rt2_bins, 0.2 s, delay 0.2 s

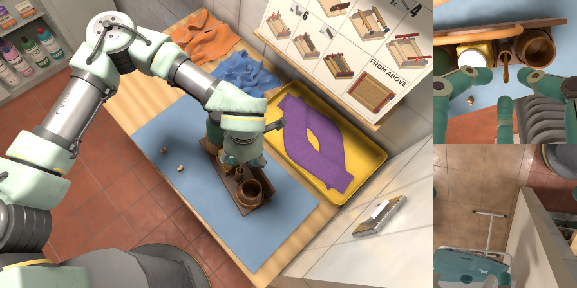R 381 -410 283, 0 0 -100, 0 100 0, 142, tips 0 -82 147, 71 41 147, -71 41 147. L 489 262 215, 9 0 -100, 52 -85 4, 31, tips 0 24 146, 20 -12 146, -20 -11 146. Base. Camera 331 43 891, 14 38 -92, 93 -36 0

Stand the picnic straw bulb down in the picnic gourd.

0 128 128 128 128 128 128 0 128 128 128 128 128 128 128 128 128 128 128 128 128 128 128 195 128 128 128 128 128 128 128 128 128 128 128 128
